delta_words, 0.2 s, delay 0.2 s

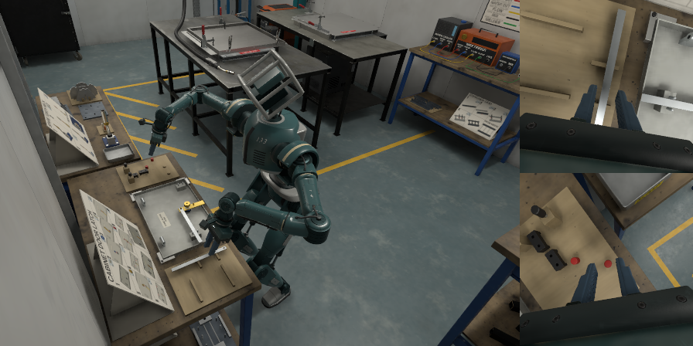R -480 985 1397, -38 92 -5, -13 0 99, 30. L -129 999 816, -34 92 -20, -52 0 86, 30. Base. Camera 1055, 3 62 79, 100 -5 0

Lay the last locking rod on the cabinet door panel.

R right 0 L left 5 down 26 near 2 ccw 1 B500500500
